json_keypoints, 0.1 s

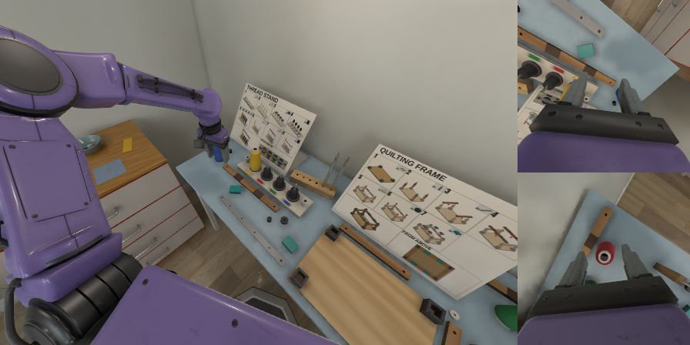R 303 -786 947, 9 -33 -94, -97 -25 0, 63. L 520 320 981, 0 0 -100, 9 100 0, 58. Base. Camera 123 24 1444, 61 21 -76, 32 -95 0
{"right": {"points": [293.0, -745.9, 1059.7, 343.4, -775.5, 946.9, 263.2, -796.6, 947.1]}, "left": {"points": [520.5, 319.6, 1101.3, 524.1, 358.4, 981.3, 516.8, 280.8, 981.4]}, "base": [0.0, 0.0, 0.000]}

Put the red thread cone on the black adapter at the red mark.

{"right": {"points": [293.4, -743.7, 1042.4, 343.8, -773.3, 929.7, 263.5, -794.4, 929.9]}, "left": {"points": [520.6, 319.5, 1101.4, 524.0, 358.4, 981.4, 516.7, 280.8, 981.3]}}
